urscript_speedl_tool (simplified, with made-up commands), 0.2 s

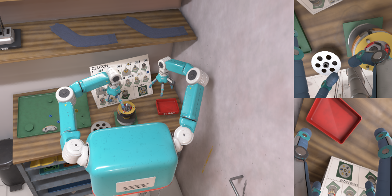R 211 1363 1283, -1 100 0, -100 -1 -2, 126, tips 0 -73 123, 72 0 123, 0 72 123, -72 0 123. L -94 1347 1138, 0 100 -1, 69 1 72, 27, tips 0 20 111, 94 0 111, 0 -20 111, -90 0 114. Base. Camera 1555, 6 75 65, 100 -9 0

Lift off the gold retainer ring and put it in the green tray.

right: speedl(in_tool([0.000, 0.000, 0.000, 0.00, 0.00, 0.00]), a=5)
right: rq_move(0)
right: set_thumb([0.000, 0.000, 0.000])
right: set_index([0.000, 0.000, 0.000])
right: set_middle([0.000, 0.000, 0.000])
right: set_ring([0.000, 0.000, 0.000])
left: speedl(in_tool([-0.169, 0.141, -0.004, -0.01, 0.02, 0.27]), a=5)
left: rq_move(201)
left: set_thumb([0.000, 0.000, 0.000])
left: set_index([0.000, 0.000, 0.000])
left: set_middle([0.000, 0.000, 0.000])
left: set_ring([0.000, 0.000, 0.000])
set_base([0.000, 0.000, 0.00])
